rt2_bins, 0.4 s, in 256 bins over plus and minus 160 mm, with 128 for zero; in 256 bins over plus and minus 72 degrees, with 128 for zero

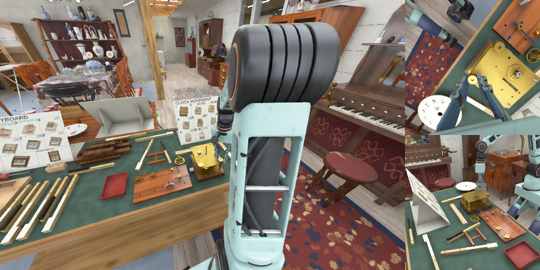R 416 -161 120, 1 -1 -100, 64 76 0, 25. Base. Camera 2 103 603, 76 -30 -58, -37 -93 0

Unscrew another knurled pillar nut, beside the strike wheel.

0 128 128 128 128 128 140 255 128 128 128
